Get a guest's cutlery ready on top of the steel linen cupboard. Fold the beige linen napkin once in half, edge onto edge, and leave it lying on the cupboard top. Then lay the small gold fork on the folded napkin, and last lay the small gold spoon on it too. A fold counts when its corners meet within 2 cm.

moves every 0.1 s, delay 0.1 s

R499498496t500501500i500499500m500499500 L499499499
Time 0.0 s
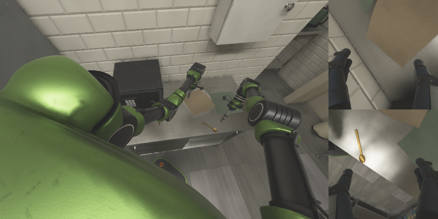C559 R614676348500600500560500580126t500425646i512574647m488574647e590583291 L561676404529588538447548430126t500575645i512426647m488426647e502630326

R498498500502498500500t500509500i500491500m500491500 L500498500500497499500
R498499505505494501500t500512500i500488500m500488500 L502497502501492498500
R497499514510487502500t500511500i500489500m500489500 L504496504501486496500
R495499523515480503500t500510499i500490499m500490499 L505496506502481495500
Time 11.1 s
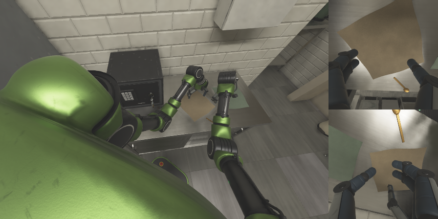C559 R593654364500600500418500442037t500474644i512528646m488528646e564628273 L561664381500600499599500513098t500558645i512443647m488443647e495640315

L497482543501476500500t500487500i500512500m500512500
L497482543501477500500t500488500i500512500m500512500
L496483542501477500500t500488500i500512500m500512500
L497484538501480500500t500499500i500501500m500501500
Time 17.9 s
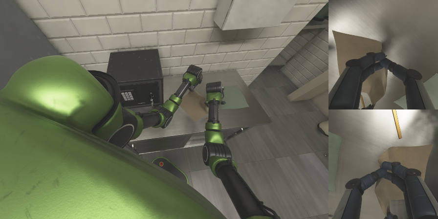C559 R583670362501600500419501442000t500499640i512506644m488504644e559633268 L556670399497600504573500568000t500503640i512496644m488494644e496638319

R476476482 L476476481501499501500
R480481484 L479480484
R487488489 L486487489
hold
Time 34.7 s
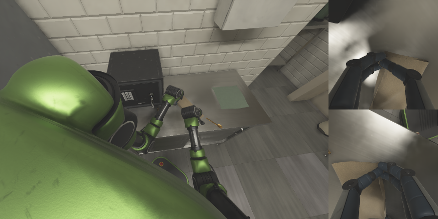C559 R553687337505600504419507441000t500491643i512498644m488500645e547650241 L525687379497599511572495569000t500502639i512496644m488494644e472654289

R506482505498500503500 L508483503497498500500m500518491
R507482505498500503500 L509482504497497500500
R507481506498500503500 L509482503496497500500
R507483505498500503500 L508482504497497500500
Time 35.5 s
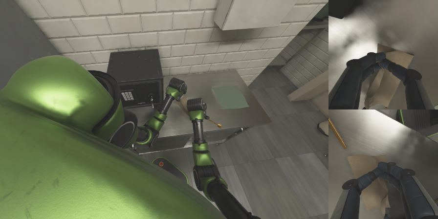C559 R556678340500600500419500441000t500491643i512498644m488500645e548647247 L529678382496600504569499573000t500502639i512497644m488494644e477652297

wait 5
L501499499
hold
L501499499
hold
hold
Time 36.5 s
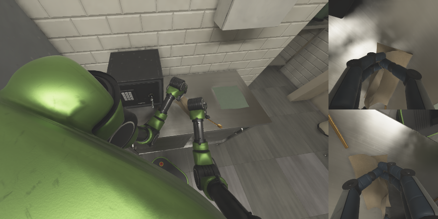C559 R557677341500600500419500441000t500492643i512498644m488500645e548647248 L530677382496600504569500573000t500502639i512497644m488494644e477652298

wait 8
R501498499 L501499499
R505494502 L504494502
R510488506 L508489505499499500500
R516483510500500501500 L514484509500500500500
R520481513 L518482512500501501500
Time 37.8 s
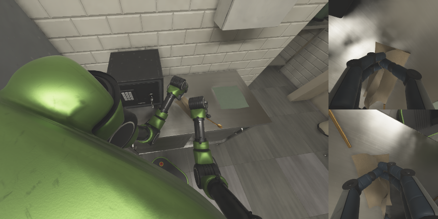C559 R559675342500600500419500441000t500492643i512498644m488500645e549646249 L531675383496600504568500573000t500502639i512497644m488494644e478651299

R523480515 L521481515
R524481517 L522481516501502501500
R526482517500501500500 L523482516501502501500
R526484518 L524483516501502501500
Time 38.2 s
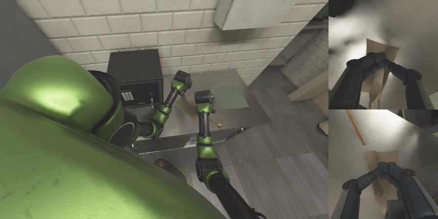C559 R565669347499600500419499441000t500492643i512498644m488500645e551643254 L537670388495600504569500572000t500501639i512497644m488494644e483648305

R527484518 L524485517501502501500
R527486518 L524486517
R525488516 L522489516501501501500
R521491514 L520491513501501501500
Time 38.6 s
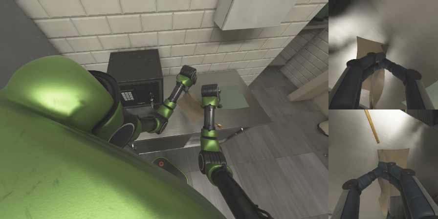C559 R574665353499600500419499442000t500492643i512498644m488500645e554639261 L545665394494600505571501571000t500501639i512497644m488494644e489644312

R514494509 L513494508
R507497503 L506497503
R498504497 L497503498
R491510491 L491509493500499499500
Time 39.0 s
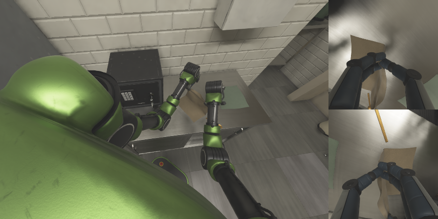C559 R578663356499600500419499442000t500492643i512498644m488500645e556636265 L549664397493600505571501570000t500501639i512497644m488494644e493640316

R485517486 L484516489
R481521483 L480520486499498498500
R478524481 L477524484
R477525480 L476524483499498498500
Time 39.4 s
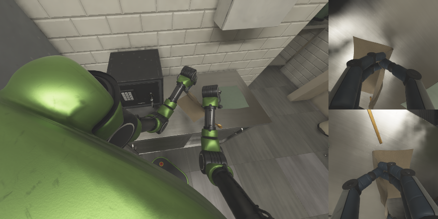C559 R574668353499600500419499442000t500492643i512498644m488500645e555639261 L544669394495600505570500571000t500501639i512497644m488494644e490643313

R476525480 L476524482499497498500
R477524479 L475523482499497498500
R476523479 L475522482498497499500
R477523479 L475522483498498499500
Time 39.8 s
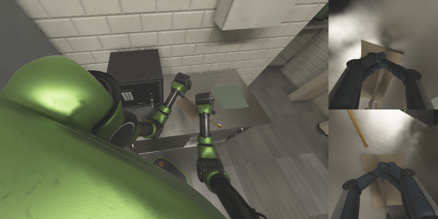C559 R566677347500600500419500442000t500492642i512498644m488500645e552644254 L537677389497600503568500573000t500501639i512497644m488494644e483648305

R479520481 L477520484499498499500
R481518483 L480518486
R485514486 L484514488
R488511488 L487510490
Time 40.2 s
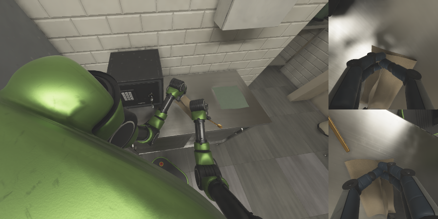C559 R560683341500600500419500442000t500492642i512498644m488500645e550647247 L530683384498600502567500574000t500501639i512497644m488494644e478651299

R493507492 L492507493
R496504495 L496503496
hold
hold
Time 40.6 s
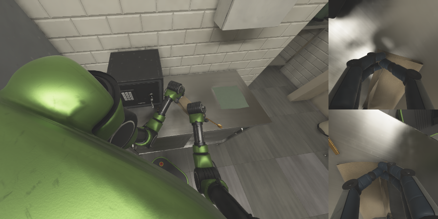C559 R557686339499600500419500442000t500492642i512498644m488500645e549648245 L527686382498600502567500574000t500501639i512497644m488494644e475652295

hold
R500499498 L498499499
R499499498500499499500m500480488 L496499499500501501500t500483490
R499499497t500517491i500490493m500488492 Lt500490495i500510495m500512495
R498499497t500503499i500506500m500504499 L497499498t500505502i500497500m500499500
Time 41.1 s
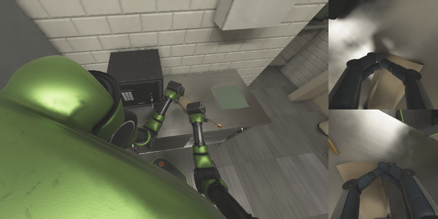C559 R557686339500600500419500441000t500492643i512498644m488500645e549648244 L526686382497600502567500574000t500501639i512496644m488494644e475653295

R497500495t500492502i500518502m500516501 L495499497t500516505i500488502m500491502
R495500494t500489504i500519503m500517502 L492499495t500518506i500486503m500489502
R494501492t500487504i500518502m500516502 L489500493t500518506i500486503m500490502
R492501492t500494502i500508501m500507501 L487501492t500507502i500494501m500495501
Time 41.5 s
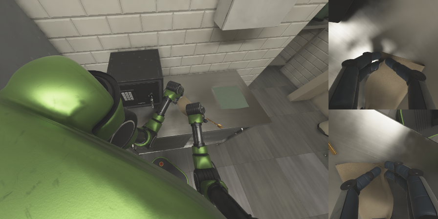C559 R555686338500600500419500441016t500483646i512516647m488516646e548649243 L524686381497600502567500574016t500517645i512484647m488484646e474653294

R492502491t500499500i500502500m500502500 L487502492t500501500i500499500
R492503493i500498500m500499500 L489503493
R495503494 L492504494
R497504496m500499500 L495504496t500499500
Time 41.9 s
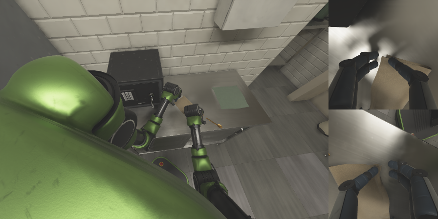C559 R553687336500600500419500441019t500481646i512517647m488518647e548649241 L520687379497600502567500574019t500519645i512483647m488483647e472654291

hold
R499500498 L499499498
R500492499 L500492498
R501481499 L500481499
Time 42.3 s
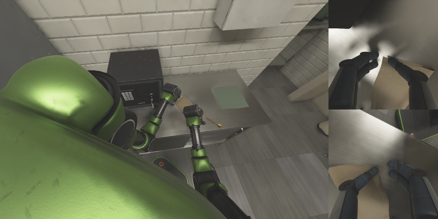C559 R553687335500600500419500441018t500482646i512517647m488517647e548650241 L520687379497600502567500574018t500518645i512483647m488483647e471654291

R504465502 L504465502
R507455504 L507454505
R511456507 L511455506
R512465507 L512464507
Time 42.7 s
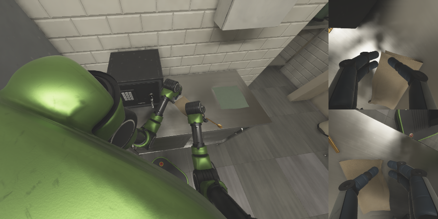C559 R555675337500600500419500441018t500482646i512517647m488517647e548648245 L521675381497600502567500574018t500518645i512483647m488483647e474653295

R509478505 L510478505
hold
R502495500 L502495500
hold
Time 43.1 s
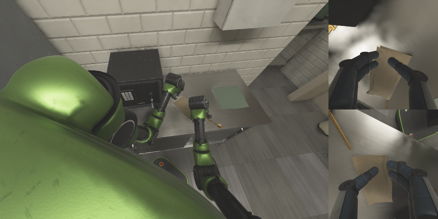C559 R557670338500600500419500441018t500482646i512517647m488517647e548647248 L524670382497600502567501574018t500518645i512483647m488483647e476651299

hold
hold
Lt500503501i500497501m500498501
Lt500516505i500484504m500484504
Lt500536505i500464504m500464504
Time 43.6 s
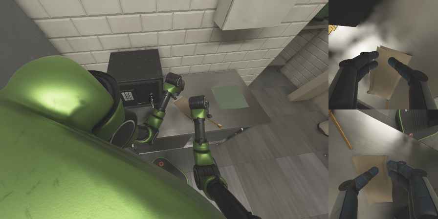C559 R557670338500600500419500441018t500482646i512517647m488517647e548647248 L524670382497600502567501574021t500520646i512482647m488482647e477651299

Lt500547501i500455501m500455501
Lt500542495i500458496m500458496
Lt500526494i500473495m500473495
Lt500512496
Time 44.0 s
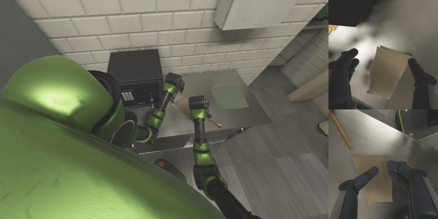C559 R557670338500600500419500441018t500482646i512517647m488517647e548647248 L524670382497600502567501574122t500571647i512431648m488431648e477651299

hold
hold
Rt500497501i500503501m500502501
Rt500484504i500516504m500516504
Rt500467505i500536505m500535505
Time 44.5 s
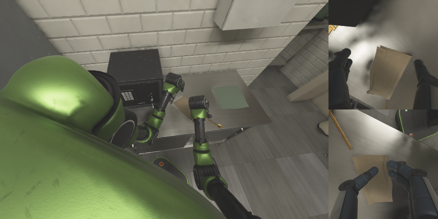C559 R557670338500600500419500441026t500478647i512521648m488521648e548647248 L524670382497600502567501574126t500575645i512426647m488426647e477651299

Rt500455501i500549500m500549500
Rt500459497i500539497m500539497
Rt500472495i500527495m500527495
Rt500486496
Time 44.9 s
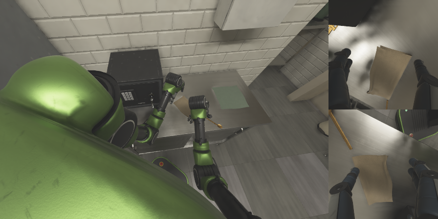C559 R557670338500600500419500441114t500434649i512565649m488565649e548647248 L524670382497600502567501574126t500575645i512426647m488426647e477651299

Ri500506498m500506498
hold
R504499498t500508499i500492499m500492499 L501499494t500491500i500508500m500508500
R511500497501499500500t500512500i500488500m500488500 L502499486t500488500i500512500m500512500
R523500495501497501500t500511500 L504499473501501501500t500488500
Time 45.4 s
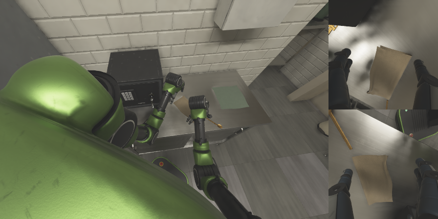C559 R557670338500600500419500441123t500429646i512569647m488569647e549647248 L524670381497600502567501574123t500571646i512431647m488431647e476652298

R536501492500494501500t500511499i500490499m500490499 L506499459503504502500t500489499i500510499m500510499
R548501490500492501500t500511500i500490500m500490500 L506499449502508502500t500488500i500510500m500510500
R556501488500491500500t500511500i500489500m500489500 L502500444500512500500t500488500i500511500m500511500
R560502488500491500500t500512500i500488500m500488500 L495501445497517499500t500488500i500512500m500511500
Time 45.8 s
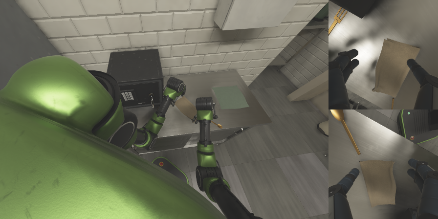C559 R566670337499600500422499437098t500442645i512557647m488557647e552648246 L525670371496600504570500571098t500558645i512443647m488443647e474653291

R562504488500490500500t500511497i500489498m500489498 L487502449497520499500t500488496i500511499m500511499
R560508489500490500500t500511494i500489494m500489494 L479504454498523500500t500488491i500511494m500511494
R555514489500490500500t500513487i500488488m500488488 L471505460498523500500t500487485i500512488m500512489
R545518491500492500500t500513487i500487486m500488486 L465506466498524501500t500488487i500512485m500513485
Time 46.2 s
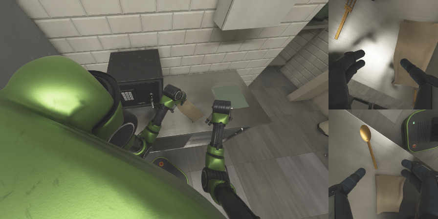C559 R588672333499600499431499428067t500457642i512541643m488541643e560649242 L521671353497600503585501553065t500540640i512459644m488458644e465655277

R533520492500493500500t500512489i500489489m500489489 L460506472498524501500t500489492i500511489m500511489
R520516495t500511494i500490494m500490494 L456508479499524501500t500489497i500510494m500510494
R510510497t500509498i500491498m500490498 L454510485499524501500t500489499i500510498m500510498
Rt500505500i500495500m500495500 L453513493499522501500t500495500i500505500m500506500
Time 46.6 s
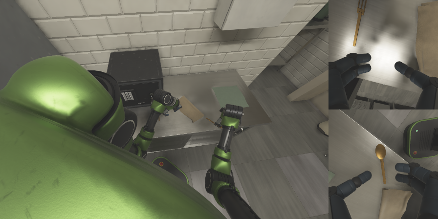C559 R598678331498600499436498423038t500472629i512527631m488528631e562649240 L508673345497600502596502529037t500527630i512472631m488472631e460655267

Rt500505500i500495500m500495500 L453515500499520501500t500495500i500505500m500506500
Rt500502500i500498500m500498500 L458515505500515501500t500499500i500502500m500502500
R500499499t500506497i500496498m500496498 L465513508500510501500t500494497i500504498m500504498
Rt500502500i500497500m500497500 L476509507t500499500i500503500m500503500
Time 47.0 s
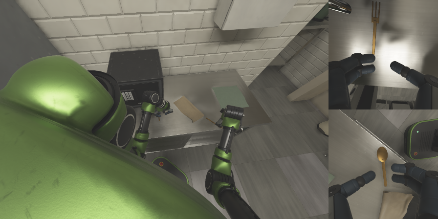C559 R599679331499600499436498423027t500478629i512522631m488522631e562649240 L496677345497600502600503510026t500521630i512478631m488478631e461655264

Rt500506497i500495498m500495498 L486505504t500495498i500503499m500504498
Rt500500502i500499501m500499501 L494502501500500501500t500501502i500501501m500501501
Rt500504498i500497499m500497499 Lt500501501
Rt500498502i500501501m500501501
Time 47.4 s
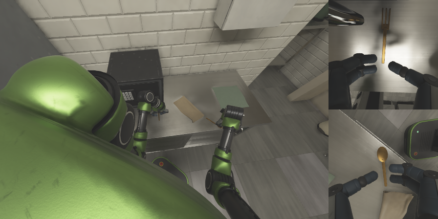C559 R599679331499600499436498423019t500482628i512518629m488518629e562649240 L490680346497600503600503505019t500518628i512481630m488482630e462655264

hold
Ri500501501 L500500499t500501500
L500506501
L500514502
L500521503
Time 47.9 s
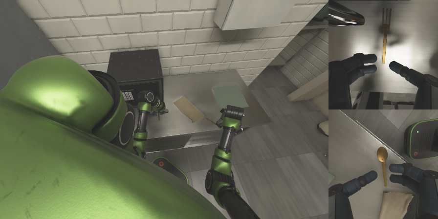C559 R599679331499600499436498423021t500480629i512519631m488519630e562649240 L489681347496600503600504506022t500520630i512480631m488481631e462655264

L500524503
L500522502
L500518500
L499515499
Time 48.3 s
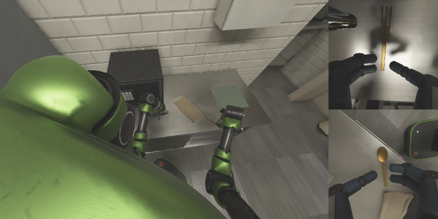C559 R599679331499600499436498423021t500480630i512519631m488519630e562649240 L490687348496600502600504506022t500520630i512480631m488481631e462655263

L499512499
L499508499
L500504499
hold
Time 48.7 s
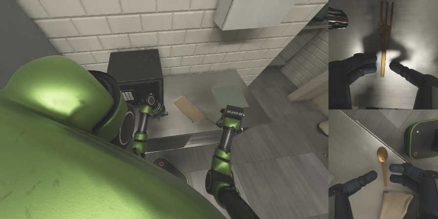C559 R599679331499600499436498423021t500480630i512519631m488519630e562649240 L489692348496600503600504506022t500520629i512480631m488481631e462654262

hold
Lt500497501i500504500m500505500
Lt500496501i500505500
Li500505500m500506500
Lt500496501i500505500m500506500
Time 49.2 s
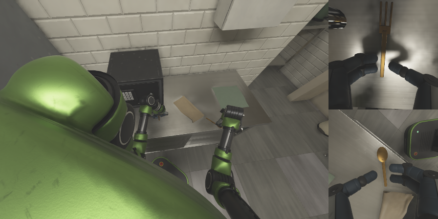C559 R599679331499600499436498423021t500480630i512519631m488519630e562649240 L490692348496600503600504506017t500517629i512483631m488484631e462654262

Lt500496501i500505500m500506500
Lt500496501i500505500m500506500
Lt500496501i500505500m500506499
Lt500496501i500505500m500506499
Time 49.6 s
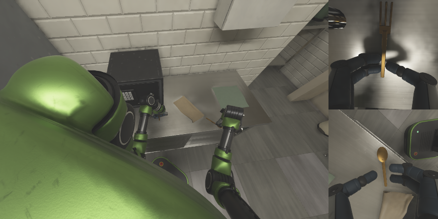C559 R599679331499600499436498423021t500480630i512519631m488519630e562649240 L490692348496600503600504506004t500511629i512489631m488491631e461654262

Lt500501501i500505500m500501500
Lt500501500i500501499m500501499
Lt500498499i500502498m500503498
Lt500497498
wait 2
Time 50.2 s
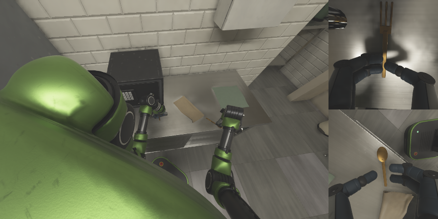C559 R599679331499600499436498423021t500480630i512519631m488519630e562649240 L490692348496600503600504506000t500509628i512492630m488493631e462654262

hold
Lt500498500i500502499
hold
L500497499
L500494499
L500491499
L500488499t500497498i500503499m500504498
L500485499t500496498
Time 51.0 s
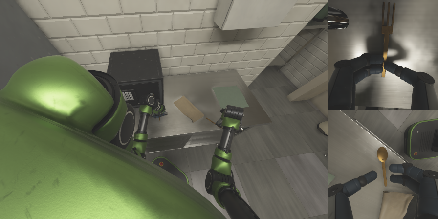C559 R599679331499600499436498423021t500480630i512519631m488519630e562649240 L490691348496600503600504506000t500509628i512492630m488493631e462654262

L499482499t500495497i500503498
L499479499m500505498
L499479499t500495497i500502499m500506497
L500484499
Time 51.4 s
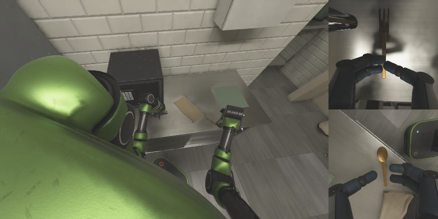C559 R599679331499600499436498423021t500480630i512519631m488519630e562649240 L489686348496600503600504506000t500509628i512495628m488493631e462655264

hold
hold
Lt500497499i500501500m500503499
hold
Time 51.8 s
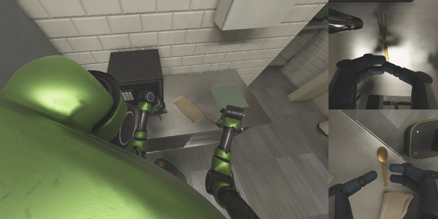C559 R599679331499600499436498423021t500480630i512519631m488519630e562649240 L489682348496600503600504506000t500506626i512496628m488497629e462655265

Li500502500
L501501499499498500500t500499500i500501500m500501499
L503504499499494500500t500506501i500494501m500494500
L505508498498489500500t500512502i500487502m500487501
L506512497498485499500t500514502i500486502m500485501
